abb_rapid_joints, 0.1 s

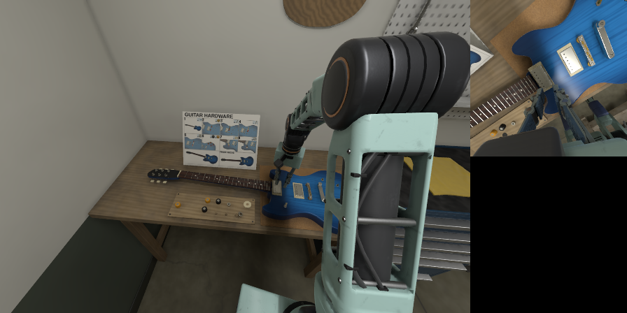R joints -19 27 -10 106 6 47 16, 496 82 129, 0 -1 -100, -19 -98 0, 23. Torso joints 424. Base. Head 15 42. Camera 1 157 687, 72 19 -67, 26 -97 0
MoveAbsJ [-18.5,27.4,-10.4,106.2,6.1,46.7,16.2], vmax, fine, tool0;
g_MoveTo 23.3;
Set_torso [424.1];
Set_base [0.0,0.0,0.0];
Set_head [15.0,42.0];

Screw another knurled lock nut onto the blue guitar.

MoveAbsJ [-20.6,26.1,-7.8,108.0,5.0,46.1,13.2], vmax, fine, tool0;
Set_base [-0.2,-0.1,0.0];
